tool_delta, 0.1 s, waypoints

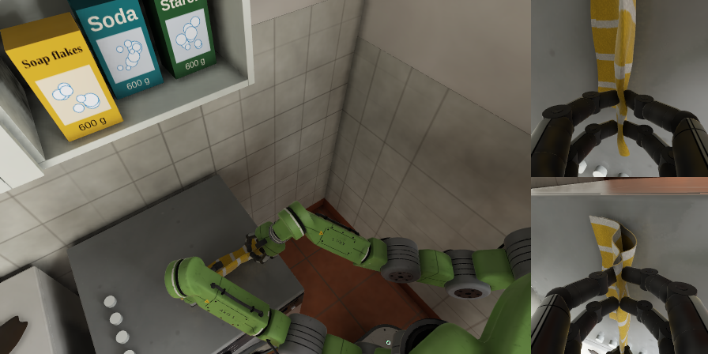R -52 904 444, -44 89 13, 50 36 -79, 0, tips 18 -6 145, 18 9 144, -18 7 144, -18 -9 145. L -230 909 333, -17 95 26, 50 31 -80, 0, tips 19 8 143, 18 -7 142, -18 -8 143, -18 7 143. Camera 1000, -2 78 63, 100 3 0

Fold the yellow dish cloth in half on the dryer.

R503541510497501501500t500513493i500481491m500479489r500522488 L499540513503500500500t500474484i500534476m500536474r500464475
